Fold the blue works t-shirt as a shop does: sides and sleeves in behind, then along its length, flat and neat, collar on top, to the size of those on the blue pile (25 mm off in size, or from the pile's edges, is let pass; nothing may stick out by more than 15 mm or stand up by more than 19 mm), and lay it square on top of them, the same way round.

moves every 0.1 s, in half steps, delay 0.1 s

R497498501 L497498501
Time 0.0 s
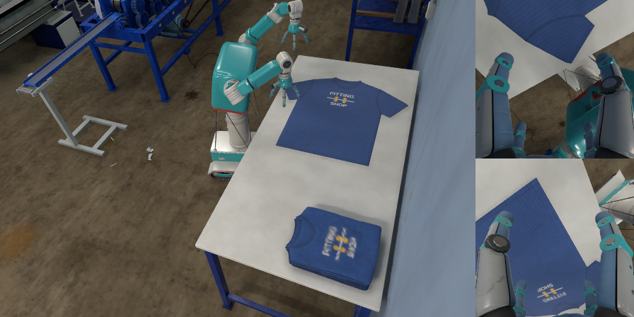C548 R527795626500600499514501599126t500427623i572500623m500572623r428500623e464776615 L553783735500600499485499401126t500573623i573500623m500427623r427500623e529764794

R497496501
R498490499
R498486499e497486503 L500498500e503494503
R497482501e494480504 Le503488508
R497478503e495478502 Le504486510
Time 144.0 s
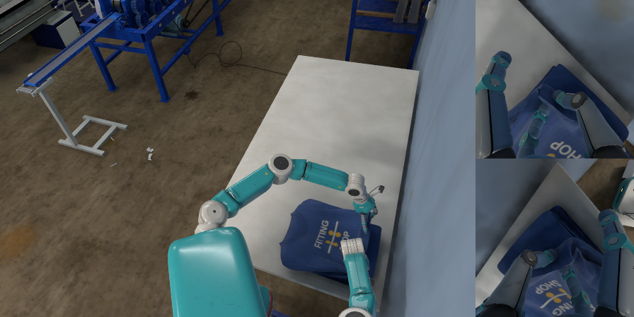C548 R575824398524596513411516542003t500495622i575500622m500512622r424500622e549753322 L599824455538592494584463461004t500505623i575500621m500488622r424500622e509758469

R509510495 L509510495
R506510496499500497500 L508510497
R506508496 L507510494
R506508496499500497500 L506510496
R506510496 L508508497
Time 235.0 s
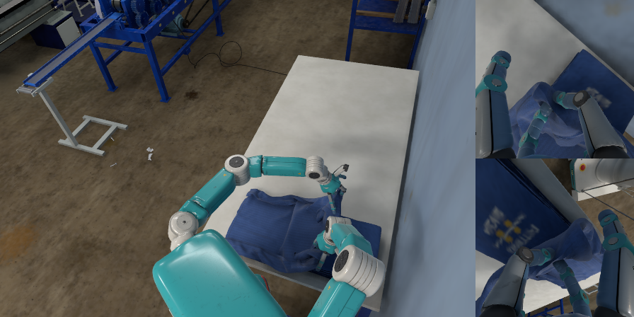C548 R543804409488598516408483536001t500491622i575500622m500506619r425500622e547706343 L570804471552585503577455454002t500505621i576500622m500490620r415500618e470759473

hold
hold
R498498499 L500498500
R500498500
hold
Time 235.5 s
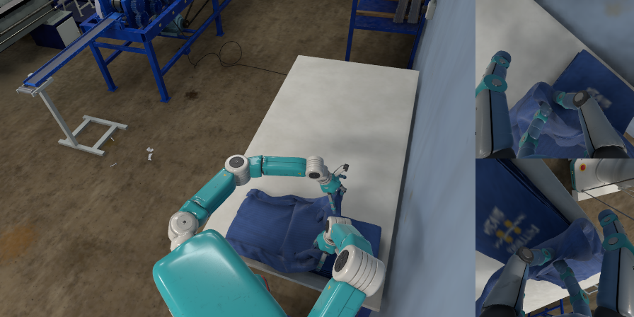C548 R544804409488598516408483536001t500491622i575500622m500506619r425500622e547707343 L570805471552585503577454454002t500505621i576500622m500490620r415500618e470759473

hold
hold
hold
R497496501 L496496500 B500500499
R497496503 L495496502500498500500 B500500496
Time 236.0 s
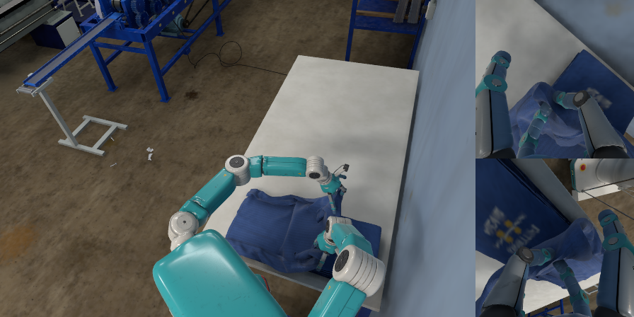C548 R544804409488598516408483536001t500491622i575500622m500506619r425500622e547707343 L570805471552585503576454454002t500505621i576500622m500490620r415500618e470760472

R494498504 L493496506 B499500492
R494498504500498500500 L491496507500498500500 B499500488
R493496506500496500500 L486496507500498500500 B499499484
R494496510500496500500 L484496513500496500500 B499499481
R493498512500496500500 L482496518500494500500 B499498479
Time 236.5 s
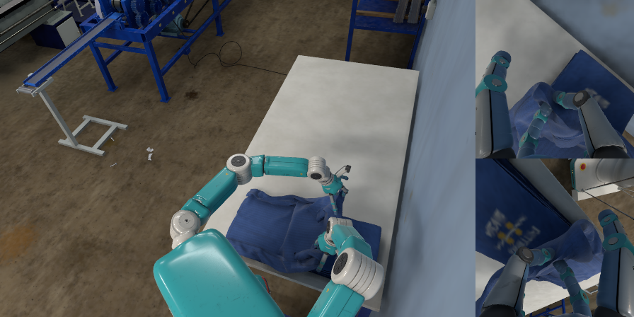C548 R544804408488598516409483538001t500491622i575500622m500506619r425500622e546707342 L572805469552585502576455453002t500505621i576500622m500490620r415500618e471759474

R489496515500494500500 L478496523500494500500 B499497478
R488496519500492500500 L473498524500494500500 B499497476
R489498521500494500500 L474498526500494500500 B500496476
R489498521500494500500 L476498527500494500500 B500496477
R502498496500500500500 L504498495500500500500 B500500503
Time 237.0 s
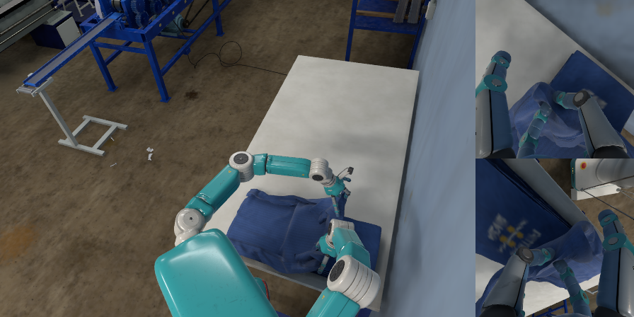C548 R545804406488598517410483539001t500491622i575500622m500506619r425500622e544710338 L573805467552585501575455452002t500505621i576500622m500490620r415500618e474759476

R503498493500502500500 L506498491500502500500
R498496506500498500500 L491496505500498500500
R493496506500498500500 L490496509500498500500
L499494497
R502496494500502500500 L503494493500502500500
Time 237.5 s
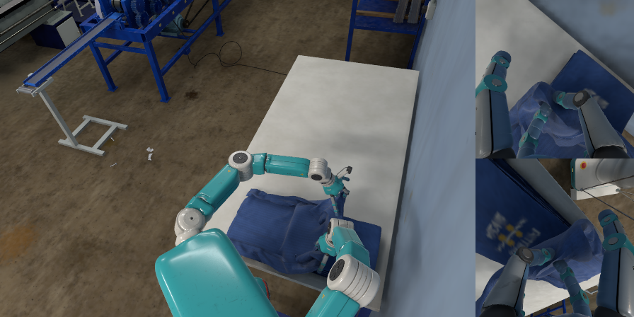C548 R545805407488598516409482538001t500491622i575500622m500506619r425500622e544711339 L572805469552585502576455453002t500505621i576500622m500490620r415500618e473759477

L502496494
R498496495 L502496496
R499496493500502500500 L502496494
L505498493500502500500
R500498500500500500500 L500498500500500500500 B500500500
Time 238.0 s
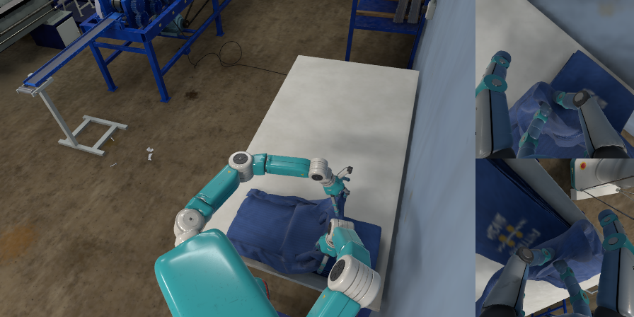C548 R545804406488598516410482539001t500491622i575500622m500506619r425500622e544710339 L573805468552585502576455453002t500505621i576500622m500490620r415500618e473759476

hold
hold
hold
hold
hold
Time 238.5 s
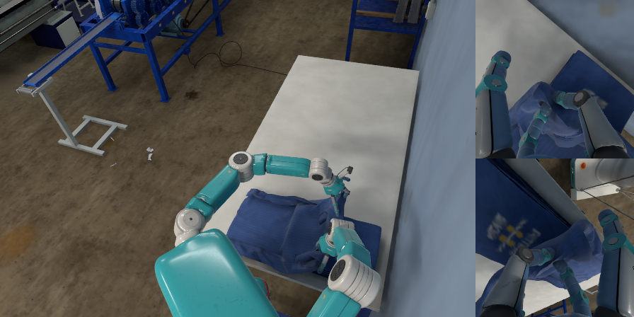C548 R545804406488598516409482539001t500491622i575500622m500506619r425500622e544710339 L573805468552585502576455453002t500505621i576500622m500490620r415500618e473759476

hold
hold
R510508496499500497500 L509508495501500498500
R523520492496498494500 L520520493
R531526489494498493500 L527526492501498498500
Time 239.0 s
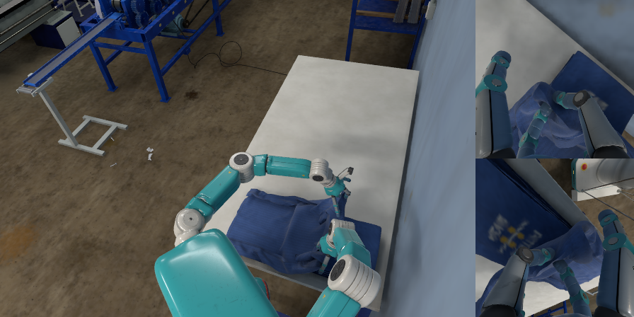C548 R547806406489598516409484538001t500491622i575500622m500506619r425500622e544711339 L574806468553585502575454453002t500505621i576500622m500490620r415500618e474760476

R530524491496500494500 L525522491503498497500
R528522490496500494500 L523522490
R528524490496498494500 L525524491502498496500
R528524490496498494500 L525524491
R529526488494500493500 L525522491
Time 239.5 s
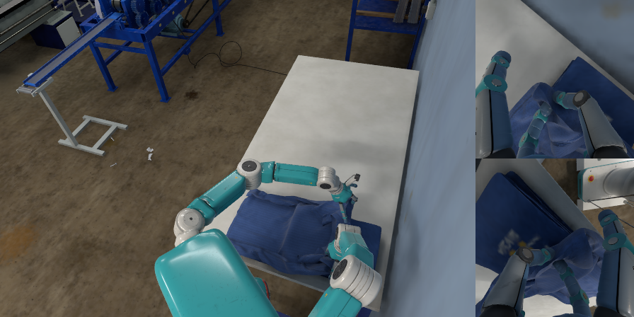C548 R555814403494599511408490538001t500491622i575500622m500506619r425500622e546715341 L582814466554584504575453454002t500505621i576500622m500490620r415500618e480764470

R526526489494500493500 L523522490503500499500
R522526489496500494500e512522503 L523522490
R522528489498500495500e518526499 L523522490501500498500
R523528490498500495500e519526495 L524520488
R522528488497500492500e518528499 L522520489499500497500
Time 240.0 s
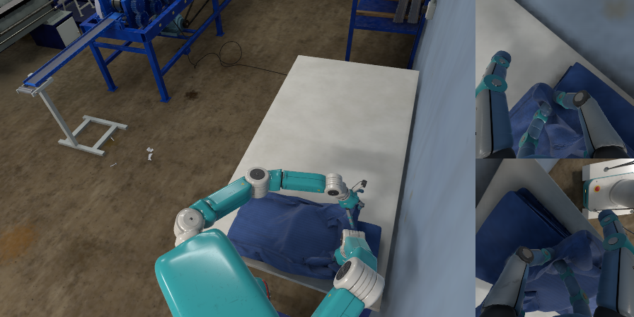C548 R563822401499600507408497538001t500491622i575500622m500506619r425500622e549722342 L589821463555583505575453453002t500505621i576500622m500490620r415500618e487768463

R522526488497502492500 L522520489
R522526489498502495500 L522522488
R522528489498500495500e518530499 L524520488501500498500
R522530489496500494500e521536496 L526520489
R522526489496500494500e517532494 L523518490
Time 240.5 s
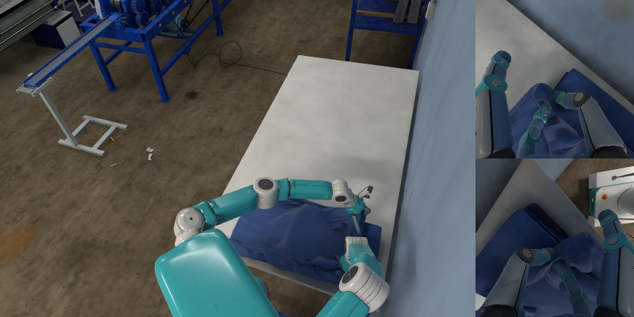C548 R569831398505600504408503539001t500491622i575500622m500506619r425500622e553729342 L596828461556583504574452453002t500505621i576500622m500490620r415500618e494772453

R512514492 L512510492
hold
hold
hold
hold
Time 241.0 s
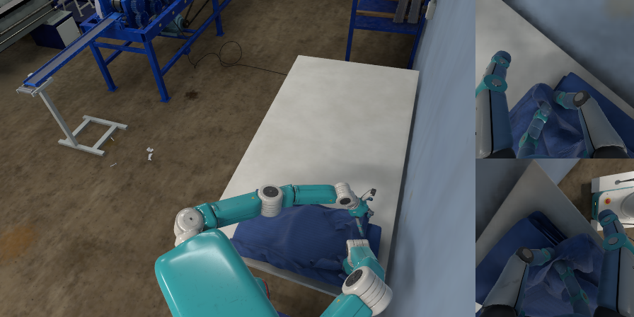C548 R572834397507600503408505538001t500491622i575500622m500505619r425500622e556733341 L598830459556583504574452453002t500505621i576500622m500490620r415500618e498773444

L498498499
hold
hold
Rm500484489
Rt500507495i505500498m500492495r494500497 Lt500494495i505500498m500511493r497500498
Rt500492500i514500492m500510502r488500494 Lt500511500i512500494m500494500r496500497
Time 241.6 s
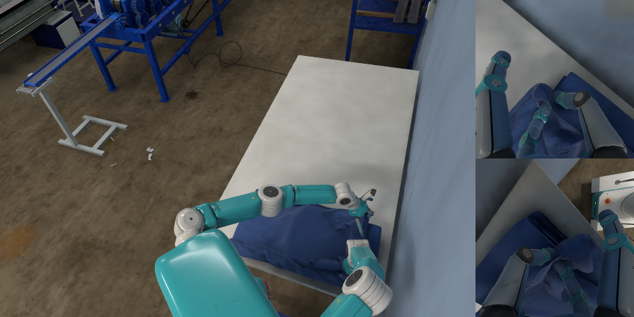C548 R572834397507600503408505538001t500491622i575500622m500506619r425500622e556733341 L598830459556583505574452453002t500505621i576500622m500490620r415500618e498773444

Rt500481501i516500490m500522504r484500490 Lt500522502i515500491m500482503r492500494
Rt500480502i514500491m500524504r486500490 Lt500522502i512500492m500479504
Ri510500492r490500492 Lt500515501i509500493m500484502
Rt500495501m500508501 Lt500505500i507500494m500493501r497500497
Rm500502500 Lm500498500r497500497
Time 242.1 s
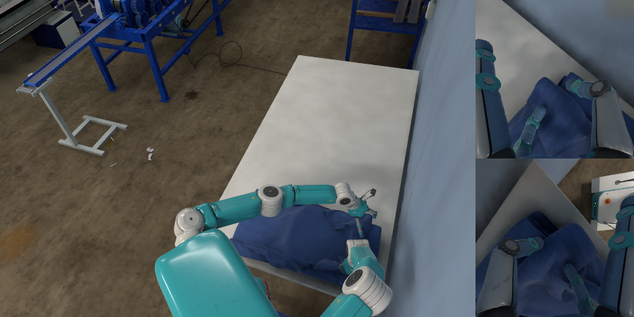C548 R572834397507600503408505538044t500470623i595500610m500528623r406500610e556733341 L598830459556583505574452453044t500529623i593500612m500471623r408500612e498773444

Rt500501500 Lr497500497
Ri502500498r499500499 Lr494500495
Ri502500498
Ri502500498 Lr497500497
R498494499i502500498 L498494499r498500498
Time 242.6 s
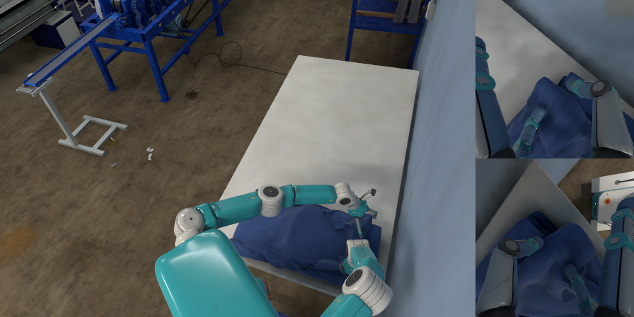C548 R572834397507600503408505538045t500471624i592500612m500529623r404500609e556733341 L598830459556583505574452453045t500529623i596500608m500471623r404500609e498773444

R497478501i504500496 L492480499499500502500
R497462501 L486466498498500504500r499500499
R496454500 L481460499498500504500
R494452500 L480460496498500504500
R496452498 L482460497497500503500
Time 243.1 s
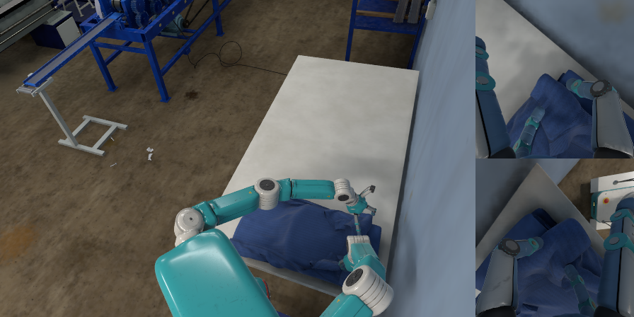C548 R571826397507600503408506538045t500471624i592500612m500529623r404500608e555729340 L595824459554584504576454454045t500529623i596500608m500471623r404500608e495770450

R496452500 L482458497497500503500
R488444502501502498500 L477446499498500506500
R480434502502502494500 L470436501498498510500
R473430502503500493500 L468432500496498509500
R473428502501500492500 L466430499496498509500
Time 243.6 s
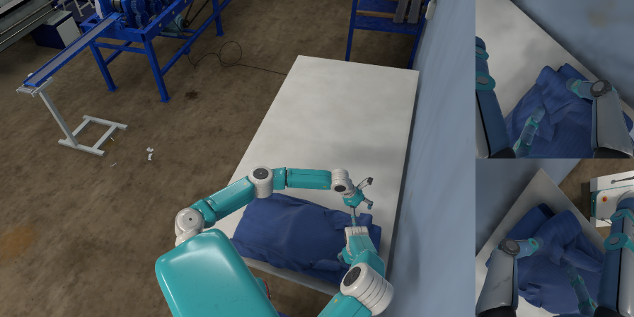C548 R568811398510599504408508539045t500471624i592500612m500529623r404500608e552718337 L589810459549587502579457456045t500529623i596500608m500471623r404500608e491763459

R475428503501502492500 L465432501496498509500
R475430503501502492500 L467430502498500510500
R473430502500500494500 L468430500498500510500
R473428502502500494500 L468430500496498509500
R475430503503500493500 L467432502496498509500
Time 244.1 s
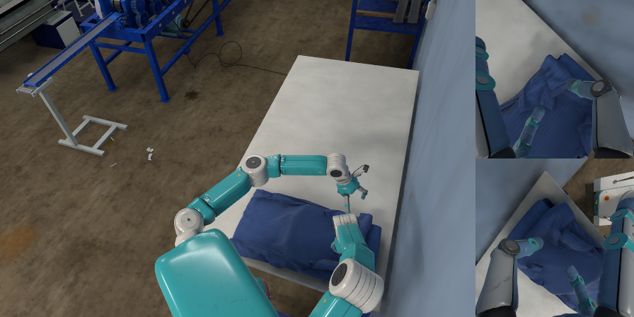C548 R562792398517598505409514540045t500471624i592500612m500529623r404500608e543705334 L580792459542591500583462458045t500529623i596500608m500471623r404500608e487752464

R478434502501500492500 L470438501496500509500
R485458500 L481458499
R494484500
hold
hold
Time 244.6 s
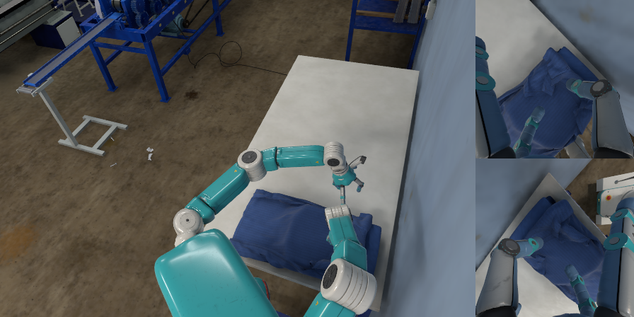C548 R558782399521598506410517540045t500471624i592500612m500529623r404500608e538698331 L575782459537593498584465459045t500529623i596500608m500471623r404500608e485745466

hold
L496496498
hold
R498496499
hold
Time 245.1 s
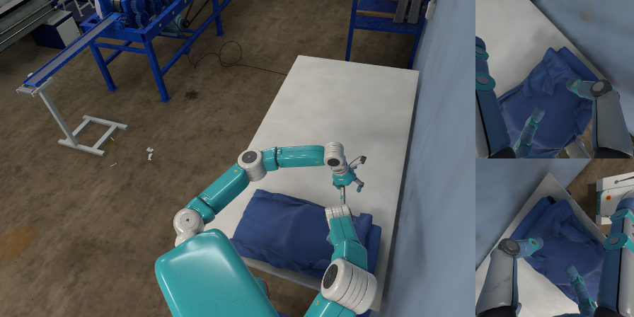C548 R558782399521598506410517540045t500471624i592500612m500529623r404500608e538698331 L575782459537593498584466459045t500529623i596500608m500471623r404500608e485745466

hold
hold
hold
L471496503500486506500t500508500m500492500
L443496507498474510500t500517500m500483500
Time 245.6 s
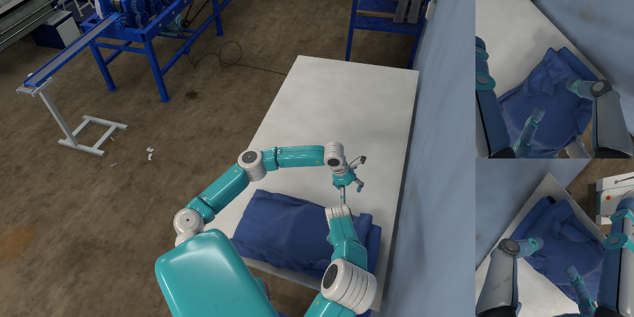C548 R558781399521598506410517540045t500471624i592500612m500529623r404500608e538698331 L575782460536593499585466460046t500530623i596500608m500470623r404500608e485746466

L432496509498470510500t500523500m500476500
L432496509497470512500t500526500m500473500
L434496508497470514500t500527499m500472499
L434496508497468514500t500520499m500479499
L433496510495470511500
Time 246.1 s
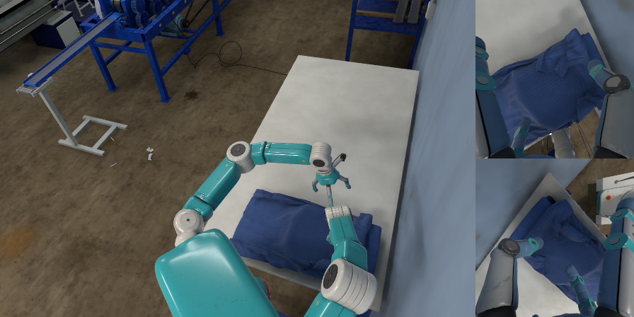C548 R558781399521598506410517540045t500471624i592500612m500529623r404500608e538698331 L557782462525597505596476488118t500566624i596500608m500435624r404500608e475743474

L432496509495470511500
L432496509497470512500
L434496508497470512500
L433496510497470514500
L433494510497470514500
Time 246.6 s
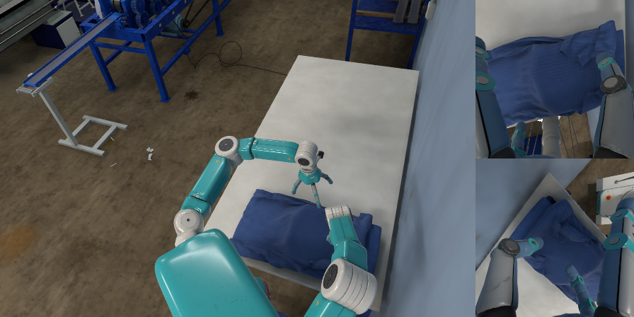C548 R558781399521598506410517540045t500471624i592500612m500529623r404500608e538698331 L538782465513599508598486517126t500573623i596500608m500427623r404500608e464741480

L434494508497470512500
L436498508495470511500
L432508509495468507500
L429518510497466503500
L429522510497466501500
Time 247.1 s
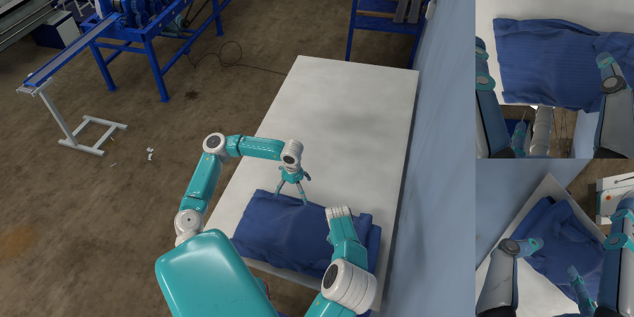C548 R558782399521598506410517540045t500471624i592500612m500529623r404500608e538698331 L520783468502600506589495545126t500573623i596500608m500427623r404500608e452740485

L431522511497466501500
L429522510496466500500
L430522508496466500500
L430522508497466501500
L429522510497466501500
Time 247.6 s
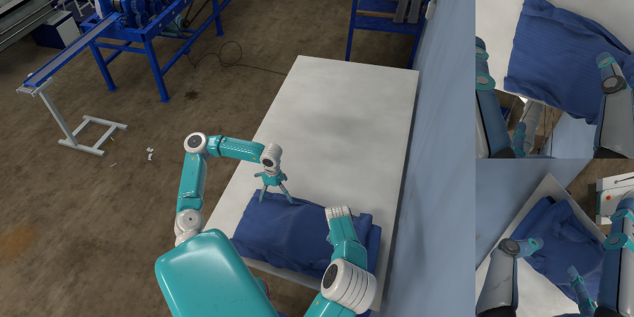C548 R558781399521598506410517540045t500471624i592500612m500529623r404500608e538698331 L501790470500600504569497572126t500573623i596500608m500427623r404500608e433741489

L429522510496468498500
L429522510496466498500
L429524510497466501500
L436522508497470501500
L459512505497480501500
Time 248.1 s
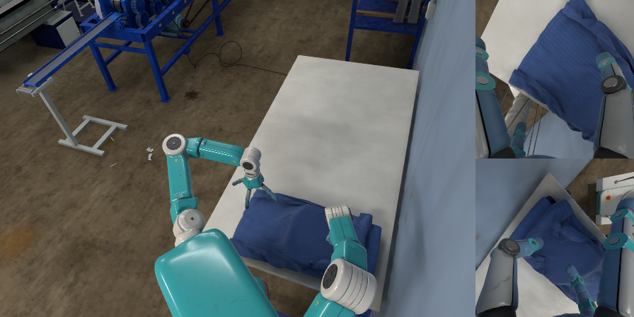C548 R558781399521598506410517540045t500471624i592500612m500529623r404500608e538698331 L481798473500600501543499590126t500573623i596500608m500427623r404500608e413739487

hold
hold
hold
hold
hold
